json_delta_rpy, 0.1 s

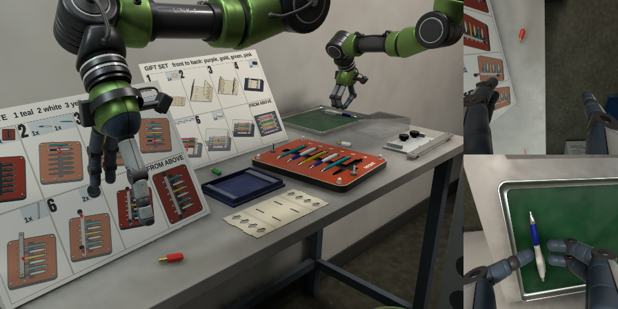R 513 -286 32, -1 11 -99, -2 99 11, 17, tips 0 -18 129, 12 17 131, -12 17 131. L 120 827 187, 0 0 -100, -99 13 0, 126, tips 0 75 145, 12 -74 147, -12 -74 147. Base. Camera -395 1100 449, 69 -64 -34, -68 -73 -1

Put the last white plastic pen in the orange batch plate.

{}
